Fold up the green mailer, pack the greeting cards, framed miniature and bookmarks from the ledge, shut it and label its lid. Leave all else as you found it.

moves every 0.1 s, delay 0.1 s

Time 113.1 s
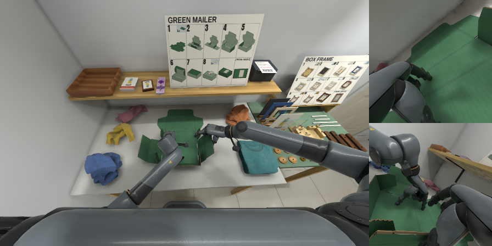C553 R529650335459591501416462539055t517495623i528590624m506544575r487540567e618575266 L481674344500600501512501401066t514509622i529398625m506456573r487459565e434622243 E500553

R529511492506482495500i499488485
R526512493505483494500t500502500i499491490
R516508497503489496500t500512501i500497502m500500499r500500499
R507503499t500503500i500502500m500499500r500501500
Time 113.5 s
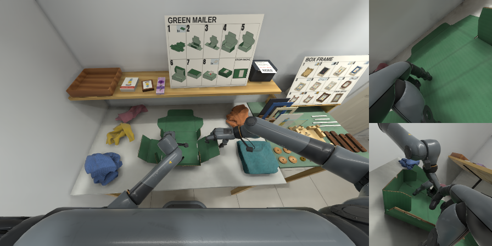C553 R540654332465594500407466516046t517499624i527577612m506544575r487540566e618577264 L481674344500600501512501401066t514509622i529398625m506456573r487459565e434622243 E500553

Rt500505499i500498497
R500501501t500505494i500499495r500500501
Rt501512486i500497497
Rt500512485i500499499m500501500
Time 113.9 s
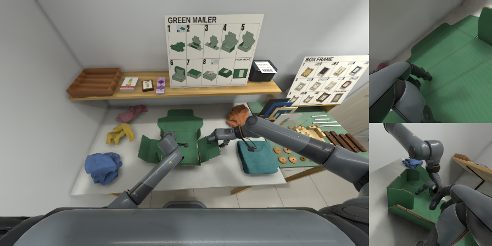C553 R540654332465594500407466516034t517509618i527576609m506543575r487540567e618577264 L481674344500600501512501401066t514509623i529398625m506456573r487459565e434622243 E500553

Rt500510492i500497499
Rt500509503i499489497m500500498r500500498
Rt500498501i500498500m500500499r500500499
R502501501501498503500t500499497i500501501m500500501
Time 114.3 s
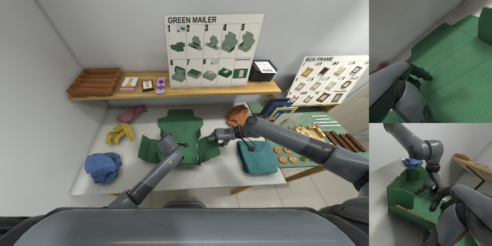C553 R540654332466594500407466516021t517519612i526569607m506544574r487540566e618577264 L481674344500600501512501401066t514509623i529398625m506456573r487459565e434622243 E500553

R503502501501497507500t500499495i500502502m500500501r500500501
R503503500501496509500t500501499i500499500
R502503500502496509500t500505499i499492498m500500498r500500499e494512499
R501502501501498506500t501512497i499487495m500500497r500500497
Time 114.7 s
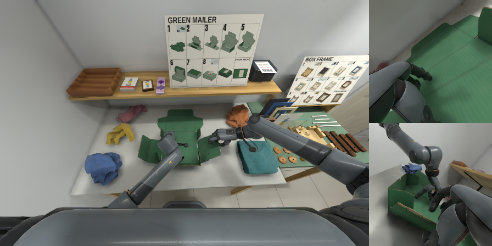C553 R541655332455589500411455510021t517519609i526569608m506544575r487540566e616582263 L481674344500600501512501401066t514509623i529398625m506456573r487459565e434622243 E500553

Rt501513495i499488495m500500497
R500501501t500499500i501507502m500500502r500500502
Rt499495502i500503505
Rt499498502i500500504
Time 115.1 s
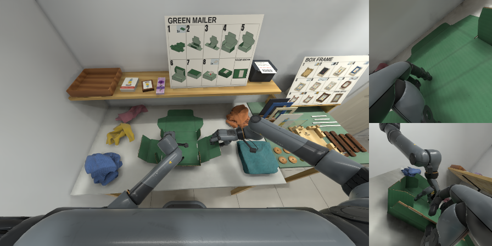C553 R541655332453588500412454509014t518525607i526566608m506544574r487540566e615583263 L481674344500600501512501401066t514509623i529398625m506456573r487459565e434622243 E500553

Ri500496501
Rt500504500i500495500
Rt500505500i500495500
Ri500495500
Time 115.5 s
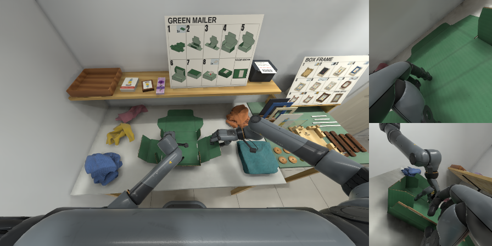C553 R541655332453588500412454510007t517528608i525559609m506544575r487540567e615583263 L481674344500600501512501401066t514509623i529398625m506456573r487459565e434622243 E500553

Rt500504500i500495500
Rt500503500i500495500
Rt500498500i500495500
Rt500501499i500498499r500500499
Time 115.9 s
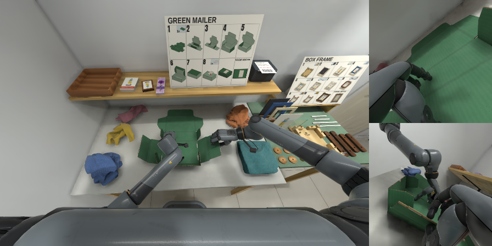C553 R541655332453588500412454509002t517530608i524553609m506544575r487540567e615583263 L481674344500600501512501401066t514509623i529398625m506456573r487459565e434622243 E500553

Rt501508496i500494495m500500498r500500497
Rt502518492i499487490m500500497
Rt503522489i499484488m500500497r500500497
Rm500500497r500500497
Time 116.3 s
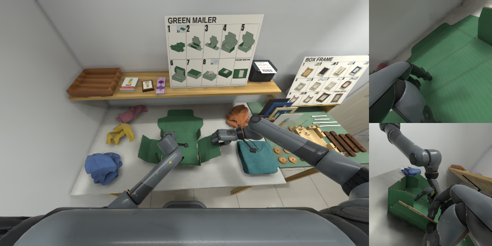C553 R541655332453588500412454509000t517533607i524549606m506544572r487541564e615583263 L481674344500600501512501401066t514509623i529398625m506456573r487459565e434622243 E500553

R499500501t504521489i499484489m500500497r500500497
R492495501500500493500i499484488m500500497r500500497
R484490501500499485500m500500497
R479489501500500481500m500500497r500500497
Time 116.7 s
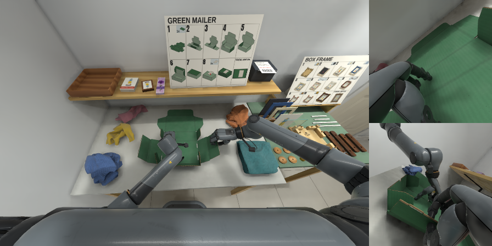C553 R538653332463593500408463509000t517534607i524549607m506545570r487541560e616578265 L480674344500600501512501401066t514509623i529397625m506456573r487459565e434622244 E500553

R479492501500500480500
R481498501500500480500m500500497r500501497
R483503501500500481500
R484507500500500481500
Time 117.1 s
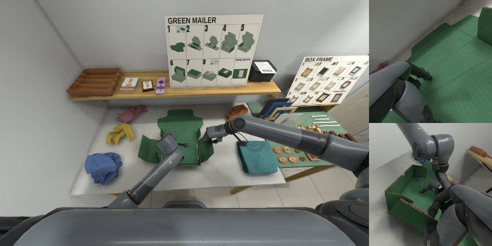C553 R531651333491600500401491509000t517533607i524547607m506547568r487542557e616570275 L480674344500600501513501401065t514508623i529397624m506456573r487459565e434622244 E500553

R485511500500500480500
R486514500499500480500
R488515500499500480500
R489514501500500480500
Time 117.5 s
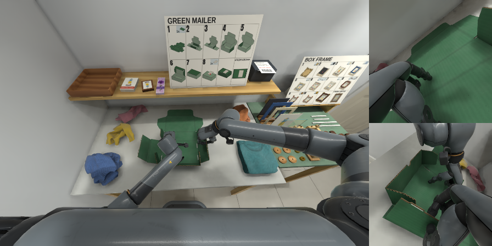C553 R527654332521598500403521510000t517532607i524546607m506547566r487542557e609573284 L480674344500600501513501401066t514509623i529397624m506456573r487459565e434622244 E500553

R491513501500500481500t504523487m500499499r500501500
R492512500500500481500
R493511500499499481500e473506523
R495508500499499488500m500499498
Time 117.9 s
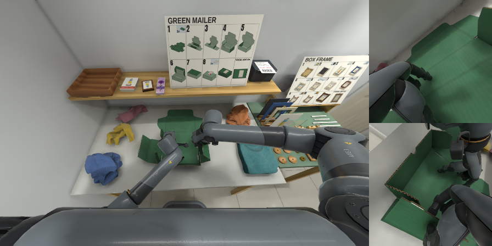C553 R525657332548588501413548510000t517533607i524547607m506546565r486543557e598576293 L480674344500600501513501401066t514509623i529397625m506456573r487459565e434622244 E500553

hold
hold
R501503500499499500500
hold
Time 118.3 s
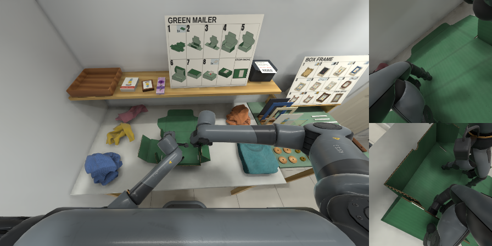C553 R525658332552586501415551511000t517533607i524547607m506545564r486543557e597576294 L480674344500600501512501401066t514509623i529397625m506456573r487459565e434622244 E500553

hold
hold
R504498501498499508500
R509494501498499516500
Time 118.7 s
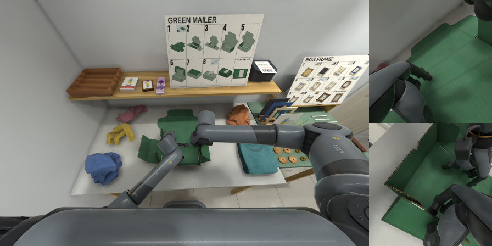C553 R526657332549587501413548510000t517533607i524547607m506545564r486543557e599576293 L481674344500600501512501401066t514509623i529397625m506456573r487459565e434622243 E500553

R511492501499499520500
R512493501499499520500
R513492501499499520500
R514492501499499519500t503517492i499489491 L498505498t503491502i500504501
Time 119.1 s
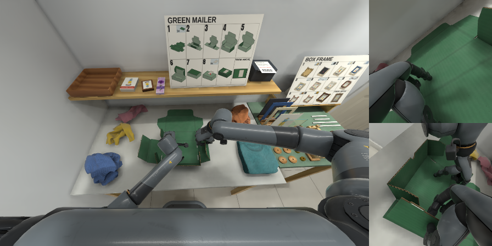C553 R529653332522598501403522509000t517534607i524548607m506545564r486543557e610571283 L481674344500600501512501401066t514509623i529397625m506456573r487459565e434622243 E500553

R512495501499500514500t501506497i500496497 L497488496501499500500t503479503i499515504m500500499r500500499
R508499501499500508500t500499500i500499500 L496468493t503465501i498530504m500500497r500500497
R505500501500500504500t500497500i500501500 L492460483503497501500t502460496i497538500
R504497500500500503500t500499500i500500501 L486465470503495501500t502473496i498526498m500500497r500500497
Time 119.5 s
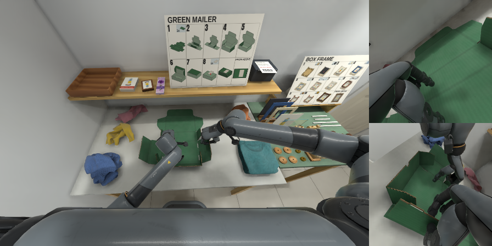C553 R532652332507600500401507510000t516532608i524548607m506545564r486543557e614568277 L479663339500600503515503401017t517476624i526429629m506456571r487459563e433622238 E500553

R502480498500502503500t500499499i500501500 L482472461502494501500t500519497i503474497m500500504r500501504e487495463
R500464497500505502500t500497499i500503500 L479478458502494501500t499524493i503469498
R498469497500510501500t500491501i501514500m500499504r500499504 L474488459501494500500t499515486i502475497r500500504
R497483496500514501500t501498501i501509501m500499507r500499505 L468497461500495500500t500499486
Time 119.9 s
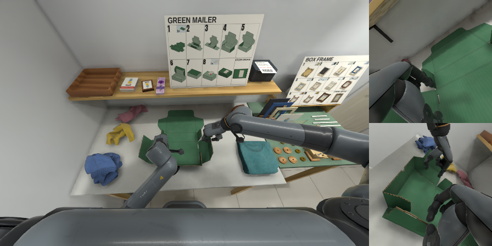C553 R533641331504600500402504517005t516528607i525553608m506545564r486543558e618563274 L470654323499600506523506403036t517486616i527412627m506456575r487460566e427619221 E500553

R496490495500516502500t501496500i501510501m500498507r500499505 L465502462500496500500t500499493i500503492
R495491495500517502500t501496500i501507501m500500506r500499505 L467504465500496500500t500498497i500510486
R495490495500517502500t500490500i501511500m500500504r500499504 L480503478499497501500i500511485
R496492495501515502500t500488504i501514500m500500503r500499504 Lt500498499i500507493
